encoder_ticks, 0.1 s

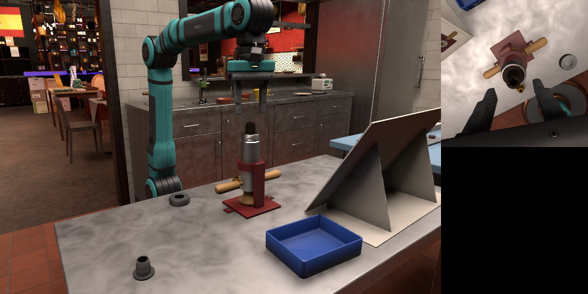R joints 2 1 87 0 92 -160, 662 -27 270, 0 -1 -100, -39 -92 1, 52. Base. Camera 1229 -555 380, -77 58 -26, 61 79 -1
2076,2056,3044,2044,3093,230,52,0,0,2048

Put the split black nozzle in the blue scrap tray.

2075,2055,3092,2046,3045,229,52,0,0,2048
